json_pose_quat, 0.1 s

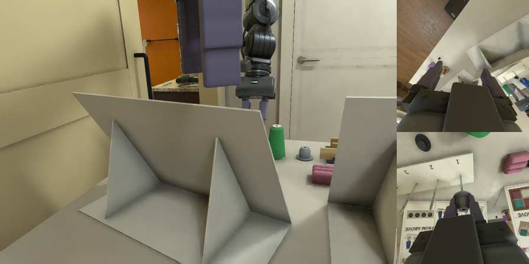R 113 -412 134, 20 32 -93, -84 54 0, 31. L 319 -26 330, 0 0 -100, 0 -100 0, 94. Base. Camera 382 242 355, -18 -93 -31, -98 21 -6
{"right": {"position": [0.113, -0.412, 0.134], "rotation": [0.169, -0.473, 0.860, 0.091], "gripper": 0.031}, "left": {"position": [0.319, -0.026, 0.330], "rotation": [0.000, -1.000, 0.000, 0.000], "gripper": 0.094}, "base": [0.000, 0.000, 0.000]}

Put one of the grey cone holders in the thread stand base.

{"right": {"position": [0.113, -0.412, 0.098], "rotation": [0.168, -0.472, 0.860, 0.091], "gripper": 0.000}}
